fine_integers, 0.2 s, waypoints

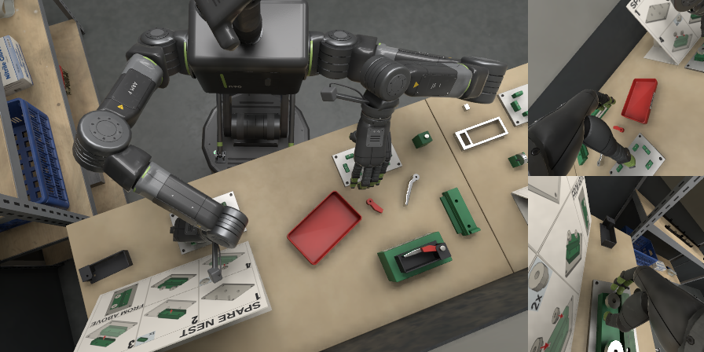R 511 -137 54, 0 0 -100, -7 -100 0, 42, tips 15 18 124, 24 75 125, 7 75 126, -10 40 66, -22 39 59. L 340 254 204, 0 0 -100, -100 -2 0, 96, tips 15 12 123, 21 -106 124, 4 -106 125, -13 -107 122, -28 -104 102. Base. Camera 574 45 1009, -23 0 -97, -1 100 0
51087,-13716,5409,31392,-1132,-70,4189,1514,1844,12450,2410,7539,12547,671,7528,12553,-999,4015,6577,-2165,3866,5950,34025,25388,20390,-22408,22004,-29,9600,1502,1197,12309,2111,-10566,12423,400,-10620,12530,-1255,-10690,12154,-2816,-10437,10222,0,0,0

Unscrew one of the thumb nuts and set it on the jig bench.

51112,-13673,5403,31390,-1086,-39,4219,1520,1853,12451,2409,7543,12545,672,7531,12554,-999,4018,6585,-2152,3860,5949,34032,25405,20350,-22414,22013,-21,9600,1501,1196,12309,2111,-10564,12424,400,-10617,12531,-1256,-10692,12153,-2815,-10435,10223,-12,8,0
